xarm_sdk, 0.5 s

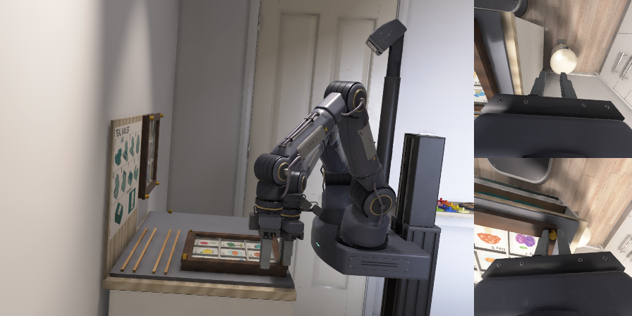R 321 308 900, -1 0 -100, -33 94 1, 16. L 399 506 959, 0 0 -100, -1 100 0, 28. Base. Camera 521 1636 1332, -3 -99 -11, -100 2 8
right.set_servo_cartesian([321.1, 308.3, 900.4, 179.5, -0.6, -160.7])
right.set_gripper_position(121)
left.set_servo_cartesian([399.4, 506.0, 958.7, -179.9, 0.0, -179.4])
left.set_gripper_position(214)
base.move(0.0, 0.0, 0.0)

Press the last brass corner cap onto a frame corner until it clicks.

right.set_servo_cartesian([320.8, 308.1, 909.7, 179.7, -0.5, -160.7])
right.set_gripper_position(216)
left.set_servo_cartesian([399.4, 506.2, 958.6, -179.9, 0.0, -179.4])
